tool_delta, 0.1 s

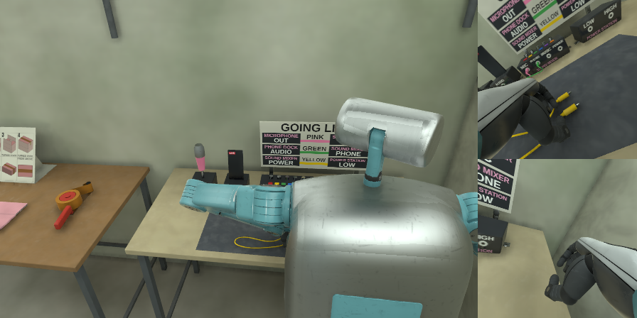R 614 851 998, -9 94 33, 70 -17 69, 11, tips 17 29 106, 17 66 108, 6 43 74. L 127 953 960, 17 98 2, -1 2 -100, 10, tips 17 -28 106, 18 -64 107, 6 -43 74. Base. Camera 967, -3 51 86, 100 6 0

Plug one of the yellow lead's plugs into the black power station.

R500500500500500500501t500500500i500500500m500500500 L500500500500500500498t500498499i500502499m500500501
